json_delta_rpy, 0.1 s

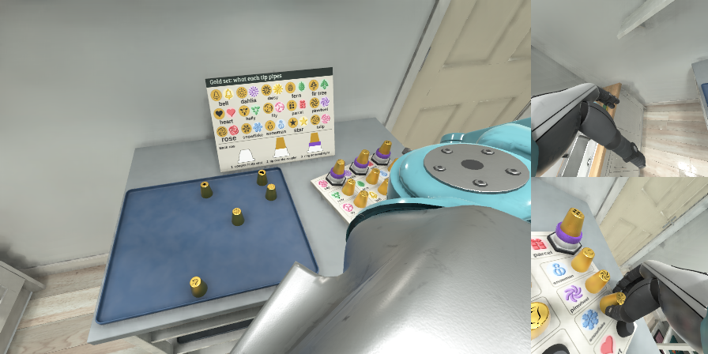R 27 -745 870, 0 -1 -100, -11 -99 1, 24, tips 16 26 125, 21 65 125, 3 64 125. L 521 226 1426, 0 0 -100, -100 0 0, 96, tips 15 12 123, 21 -106 124, 4 -106 125. Base. Head -52 46. Camera 104 -63 1404, 43 -55 -72, -79 -62 0

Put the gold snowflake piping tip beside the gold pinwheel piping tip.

{"right": {"grip": 0.27, "thumb": {"thumb_x": 0.1, "thumb_y": -2.1, "thumb_z": 0.3}, "index": {"index_x": 0.2, "index_y": 1.7, "index_z": 0.2}}}
